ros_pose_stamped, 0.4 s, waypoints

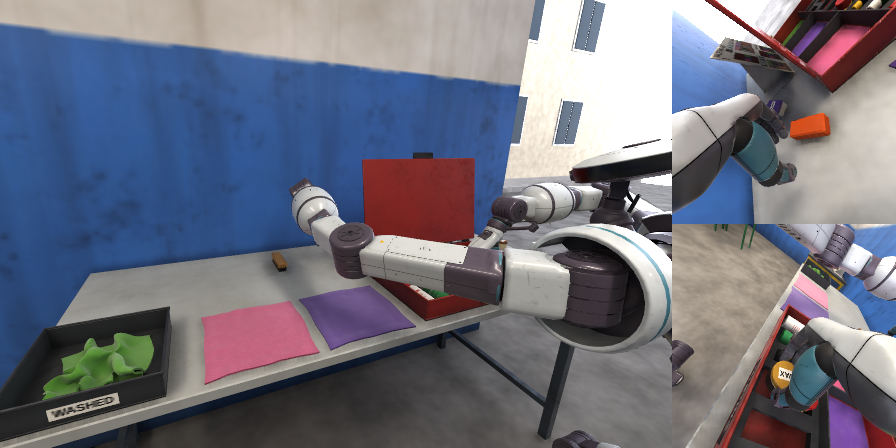R 489 13 903, 0 0 -100, 3 100 0, 50, tips 21 21 153, 30 91 155, 6 92 155. L 952 371 922, 24 0 -97, 1 100 0, 50, tips 21 -23 153, 30 -93 155, 6 -93 155. Base. Camera -202 868 1361, 87 -40 -28, -41 -91 2
right_pose: {position: {x: 0.4894, y: 0.0126, z: 0.9031}, orientation: {x: -0.017, y: -1.000, z: 0.001, w: 0.001}}
right_gripper: {position: 0.0499}
right_thumb: {thumb_x: 0.0212, thumb_y: 0.0211, thumb_z: 0.1531}
right_index: {index_x: 0.0301, index_y: 0.0907, index_z: 0.1547}
right_middle: {middle_x: 0.0058, middle_y: 0.0922, middle_z: 0.1545}
left_pose: {position: {x: 0.9521, y: 0.3709, z: 0.9222}, orientation: {x: 0.005, y: 0.992, z: 0.001, w: 0.122}}
left_gripper: {position: 0.0502}
left_thumb: {thumb_x: 0.0212, thumb_y: -0.0225, thumb_z: 0.1531}
left_index: {index_x: 0.0296, index_y: -0.0932, index_z: 0.1547}
left_middle: {middle_x: 0.0063, middle_y: -0.0931, middle_z: 0.1545}
base: {forward: 0.0000, left: 0.0000, turn_left: 0.000}

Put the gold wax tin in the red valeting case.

right_pose: {position: {x: 0.4893, y: 0.0124, z: 0.8946}, orientation: {x: -0.018, y: -1.000, z: -0.001, w: 0.000}}
right_gripper: {position: 0.0352}
right_thumb: {thumb_x: 0.0223, thumb_y: 0.0361, thumb_z: 0.1510}
right_index: {index_x: 0.0292, index_y: 0.0812, index_z: 0.1526}
right_middle: {middle_x: 0.0061, middle_y: 0.0868, middle_z: 0.1533}
left_pose: {position: {x: 0.9519, y: 0.3710, z: 0.9229}, orientation: {x: 0.003, y: 0.993, z: -0.001, w: 0.117}}
left_thumb: {thumb_x: 0.0218, thumb_y: -0.0230, thumb_z: 0.1531}
left_index: {index_x: 0.0297, index_y: -0.0928, index_z: 0.1547}
left_middle: {middle_x: 0.0063, middle_y: -0.0931, middle_z: 0.1546}
base: {forward: -0.0001, left: 0.0001, turn_left: 0.000}
